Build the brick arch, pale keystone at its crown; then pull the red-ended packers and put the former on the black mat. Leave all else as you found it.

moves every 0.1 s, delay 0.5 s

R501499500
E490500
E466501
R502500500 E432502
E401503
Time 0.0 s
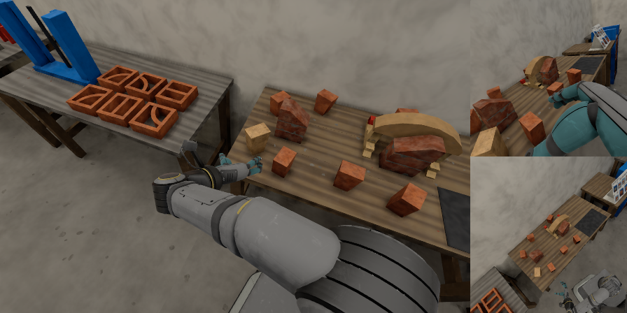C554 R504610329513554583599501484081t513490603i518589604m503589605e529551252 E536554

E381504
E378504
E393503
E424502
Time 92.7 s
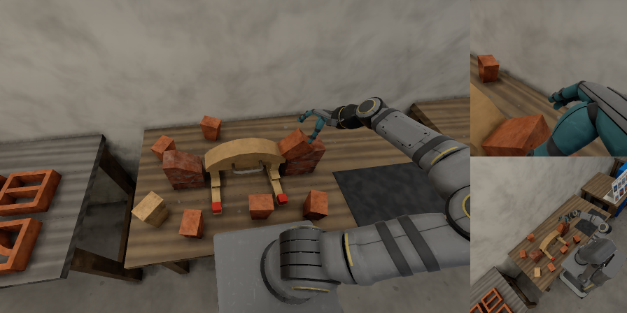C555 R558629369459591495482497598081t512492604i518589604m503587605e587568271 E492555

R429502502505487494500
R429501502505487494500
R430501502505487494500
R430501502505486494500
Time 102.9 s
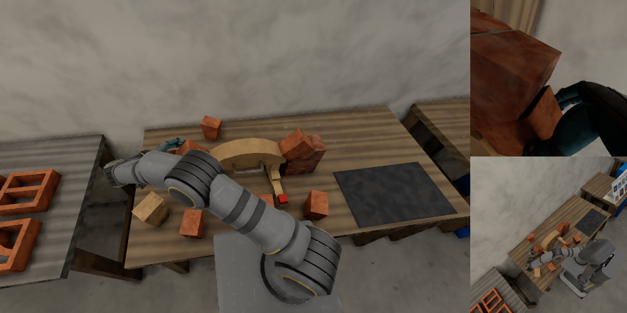C555 R458645354591539515483501599052t513507605i518571606m504571605e483583295 E492555

R501501500t499518498i500489499m500493499
Rt501500500i501500500m500499500
Rt500499500i500501500m500501500
Rt500499500i500501500m500502500
R501500500t500499500i500502500m500502500
R500497500t500498500i500502500m500503500
R494487499500500501500t500492500i500509500m500508500
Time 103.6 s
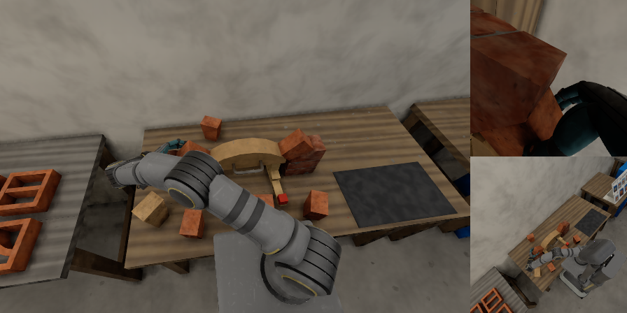C555 R459646354591539515483501599053t513506605i518571606m504571605e483584296 E492555

R488474499500501502500t500489500i500511500m500513500
R487457498500502507500i500510500m500510500
R491445500501503513500
R500443508502505521500e524463501
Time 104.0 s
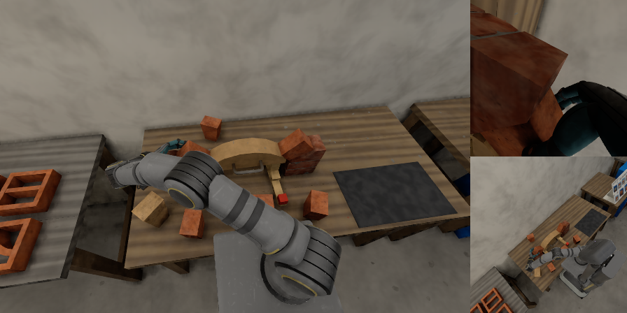C555 R459646354591538515483501599058t513503604i518574605m504574605e483584296 E492555

R510450518502507527500
R519465530503508531500
R525479539503508533500t500501500
R528492545503508534500
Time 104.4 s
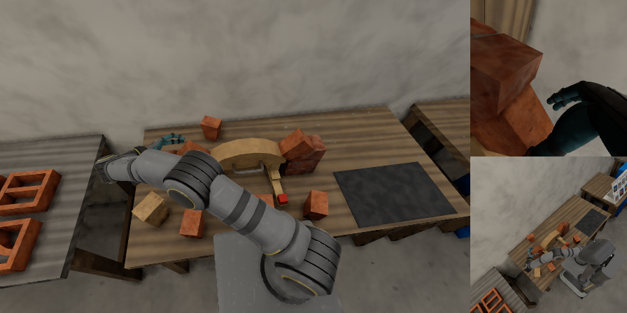C555 R455635354589544514485500599080t513493604i518586605m504586606e485579294 E492555

R531500549503509535500
R533506551503509535500
R534509551503509535500
R534511552503508535500
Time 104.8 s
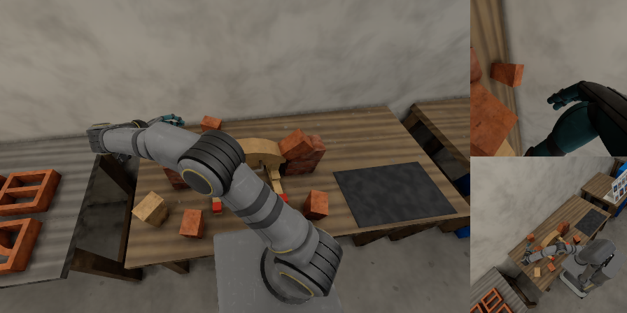C555 R457623360574567509492495600081t513492604i518586605m504586606e492570296 E492555

R533512552503508535500
R532516553503508535500
R529520553503508535500
R523529553503508534500
